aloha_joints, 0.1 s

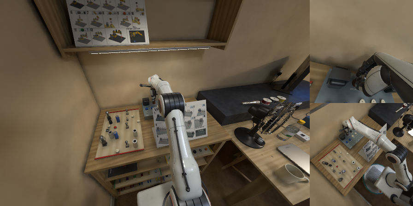R joints 5 45 61 -26 45 15, 873 -88 934, 0 3 -100, 92 -39 -1, 17, tips 21 46 176, 33 80 178, 8 88 177, -15 62 79, -31 59 72. Torso joints 465. Base. Camera 26 133 1545, 76 -21 -61, -27 -96 0
[0.094, 0.789, 1.071, -0.457, 0.790, 0.258, 0.13, 0.021, 0.046, 0.176, 0.033, 0.080, 0.178, 0.008, 0.088, 0.177, -0.015, 0.062, 0.079, -0.031, 0.059, 0.072, 0.465, 0.000, 0.000, 0.000]

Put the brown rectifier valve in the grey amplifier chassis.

[0.094, 0.795, 1.072, -0.459, 0.784, 0.265, 0.02, 0.026, 0.077, 0.165, 0.031, 0.069, 0.174, 0.008, 0.070, 0.169, -0.015, 0.062, 0.079, -0.031, 0.059, 0.072, 0.464, 0.000, 0.000, 0.000]
